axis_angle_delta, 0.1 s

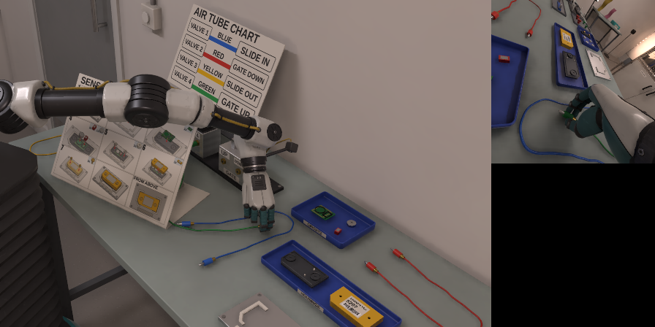R 268 -740 885, 2 -2 -100, -82 -57 0, 7, tips 15 34 124, 23 57 125, 6 56 125, -10 40 62, -21 39 56. Base. Camera -880 -1174 1858, 77 33 -54, 41 -91 4

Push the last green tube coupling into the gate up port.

position: 0.0 0.1 1.9; rotation: -0.05 -0.19 -0.98 0.1; gripper: 0.0; thumb: 0.2 1.8 -0.7; index: -0.2 -0.9 -0.4; middle: -0.1 -0.7 -0.4; ring: 0.0 0.0 -0.3; little: 0.1 -0.1 -0.1
base: 0.0 0.0 0.0
